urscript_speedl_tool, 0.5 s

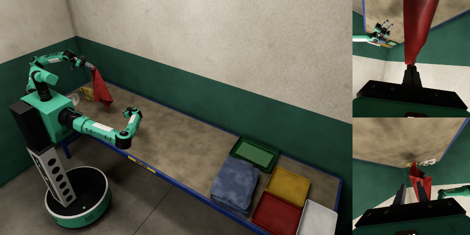R -430 1248 1633, -60 35 72, -76 4 -65, 30. L -694 944 1837, 89 46 -3, 3 0 100, 3. Base. Camera 1470, 0 63 78, 100 0 0

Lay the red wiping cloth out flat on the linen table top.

speedl(in_tool([-0.031, 0.010, 0.062, 0.11, -0.08, 0.03]), a=5) # right
rq_move(186) # right
speedl(in_tool([-0.005, 0.036, 0.001, -0.37, -0.05, -0.18]), a=5) # left
rq_move(253) # left
set_base([0.000, 0.000, 0.000])
